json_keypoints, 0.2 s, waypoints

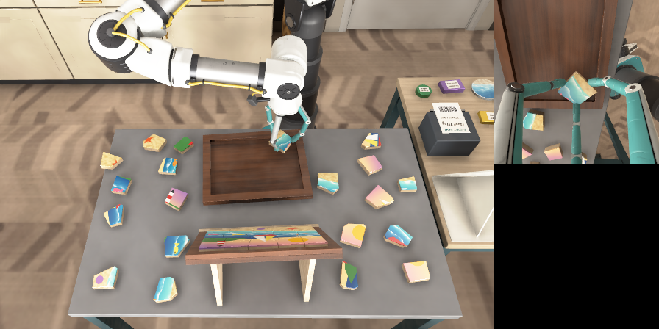R 251 -267 880, 0 0 -100, -54 84 0, 48, tips 0 -29 199, 26 15 199, -27 16 199. Base. Camera 767 -687 1734, -48 29 -83, 53 85 -2
{"arm": {"points": [250.8, -267.2, 1000.3, 269.3, -295.5, 880.3, 232.4, -238.3, 880.4], "thumb": [0.0, -29.5, 198.6], "index": [26.3, 15.5, 199.3], "middle": [-27.1, 15.6, 199.3]}, "base": [0.0, 0.0, 0.000]}

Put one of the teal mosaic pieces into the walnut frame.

{"arm": {"points": [232.3, -299.1, 1000.2, 241.9, -323.4, 880.1, 221.6, -274.0, 880.3], "thumb": [0.0, -21.1, 196.8], "index": [13.3, 8.3, 196.2], "middle": [-13.7, 8.4, 196.2]}, "base": [0.0, -0.2, 0.000]}
